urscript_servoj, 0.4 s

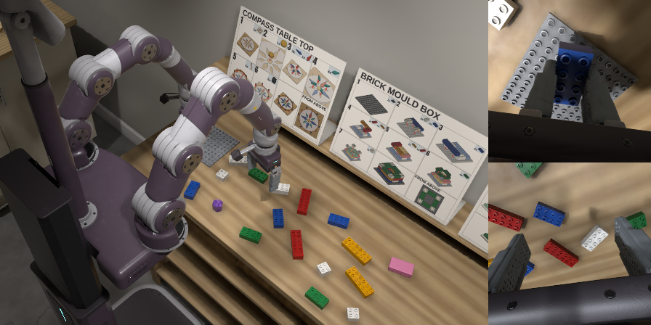R joints 4 26 6 114 0 33 6, 424 -213 193, 0 0 -100, 18 98 0, 94. L joints -1 41 29 79 0 30 -60, 494 178 68, 0 0 -100, 88 47 0, 31. Torso joints 805. Base. Camera -405 -883 1448, 49 44 -75, 69 -73 2
servoj([0.0674, 0.4603, 0.1090, 1.9978, 0.0036, 0.5693, 0.1103]) # right
rq_move(0) # right
servoj([-0.0252, 0.7149, 0.5119, 1.3859, -0.0005, 0.5251, -1.0532]) # left
rq_move(172) # left
set_torso([0.805])
set_base([0.000, 0.000, 0.0000])

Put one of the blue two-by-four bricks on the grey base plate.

servoj([0.0674, 0.4606, 0.1088, 1.9974, 0.0039, 0.5704, 0.1100]) # right
servoj([-0.0429, 0.8879, 0.3963, 1.1698, -0.0030, 0.6835, -1.3288]) # left
rq_move(199) # left
